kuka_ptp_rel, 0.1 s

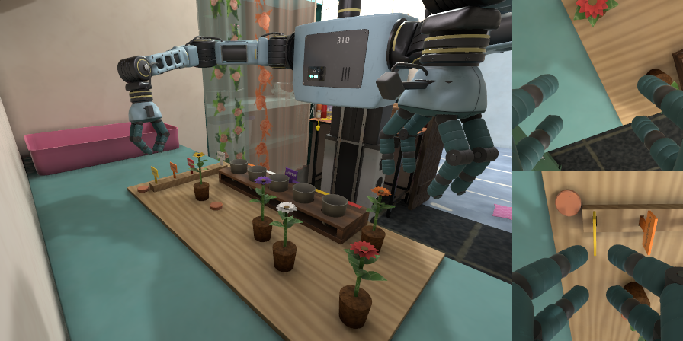R joints 92 55 -103 79 -79 76 23, 536 -315 146, -1 15 -99, -100 1 1, 14, tips 19 -15 131, 19 15 131, -19 15 131, -19 -15 131. L joints 119 74 -116 107 -83 89 -84, 442 358 239, 1 0 -100, -44 -90 0, 58, tips 19 37 131, 19 -37 131, -19 -37 131, -19 36 131. Torso joints 712. Base. Camera 823 445 368, -64 -68 -36, -73 68 0

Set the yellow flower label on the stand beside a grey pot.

R: PTP_REL {A1 -0.21, A2 -0.14, A3 0.03, A4 -0.21, A5 -0.04, A6 -0.15, A7 -0.07}
R: GRIP(13.4)
L: GRIP(58.1)
